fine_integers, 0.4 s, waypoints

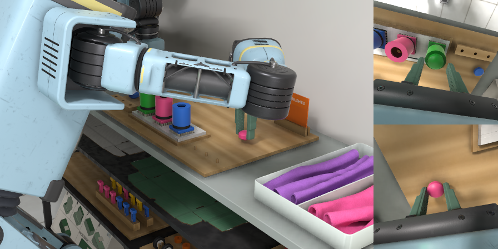R 494 -206 43, 1 0 -100, 0 100 0, 32. L 381 88 129, 1 0 -100, 1 100 0, 47. Base. Camera -385 -1217 612, 52 76 -38, 82 -57 0
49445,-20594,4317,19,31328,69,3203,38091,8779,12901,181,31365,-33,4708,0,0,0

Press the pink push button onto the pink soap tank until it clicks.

47022,-15290,10317,19,31407,71,2468,39840,14857,14901,191,31333,-6,4708,-2,-10,0
